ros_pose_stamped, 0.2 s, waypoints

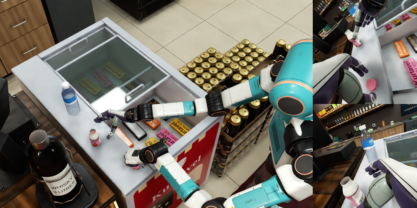R 756 -175 379, 65 53 -54, 63 -77 0, 93, tips 15 -9 122, 21 102 119, 4 104 123, -13 104 120, -28 101 99. L 591 -29 331, 0 0 -100, -92 39 0, 50, tips 15 -15 122, 24 -80 123, 7 -80 123, -9 -31 78, -18 -32 70. Camera 466 677 1683, 3 -61 -79, -100 -4 -1
right_pose: {position: {x: 0.7559, y: -0.1753, z: 0.3791}, orientation: {x: -0.827, y: -0.295, z: -0.451, w: 0.162}}
right_gripper: {position: 0.0931}
right_thumb: {thumb_x: 0.0149, thumb_y: -0.0087, thumb_z: 0.1220}
right_index: {index_x: 0.0212, index_y: 0.1020, index_z: 0.1193}
right_middle: {middle_x: 0.0040, middle_y: 0.1040, middle_z: 0.1229}
right_ring: {ring_x: -0.0125, ring_y: 0.1040, ring_z: 0.1196}
right_little: {little_x: -0.0284, little_y: 0.1011, little_z: 0.0987}
left_pose: {position: {x: 0.5912, y: -0.0290, z: 0.3306}, orientation: {x: -0.553, y: 0.833, z: 0.002, w: 0.000}}
left_gripper: {position: 0.0502}
left_thumb: {thumb_x: 0.0153, thumb_y: -0.0149, thumb_z: 0.1221}
left_index: {index_x: 0.0239, index_y: -0.0799, index_z: 0.1230}
left_middle: {middle_x: 0.0067, middle_y: -0.0803, middle_z: 0.1230}
left_ring: {ring_x: -0.0086, ring_y: -0.0315, ring_z: 0.0781}
left_little: {little_x: -0.0184, little_y: -0.0321, little_z: 0.0704}

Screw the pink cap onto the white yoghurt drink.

right_pose: {position: {x: 0.7788, y: -0.1594, z: 0.3609}, orientation: {x: -0.827, y: -0.294, z: -0.451, w: 0.162}}
right_gripper: {position: 0.0807}
right_thumb: {thumb_x: 0.0149, thumb_y: 0.0013, thumb_z: 0.1220}
right_index: {index_x: 0.0212, index_y: 0.0930, index_z: 0.1223}
right_middle: {middle_x: 0.0040, middle_y: 0.0940, middle_z: 0.1229}
right_ring: {ring_x: -0.0125, ring_y: 0.0940, ring_z: 0.1196}
right_little: {little_x: -0.0284, little_y: 0.0941, little_z: 0.1027}
left_pose: {position: {x: 0.5927, y: -0.0300, z: 0.3105}, orientation: {x: -0.553, y: 0.833, z: 0.002, w: 0.001}}
left_gripper: {position: 0.0506}
left_thumb: {thumb_x: 0.0153, thumb_y: -0.0154, thumb_z: 0.1217}
left_middle: {middle_x: 0.0068, middle_y: -0.0805, middle_z: 0.1230}
left_ring: {ring_x: -0.0087, ring_y: -0.0314, ring_z: 0.0779}
left_little: {little_x: -0.0183, little_y: -0.0328, little_z: 0.0707}
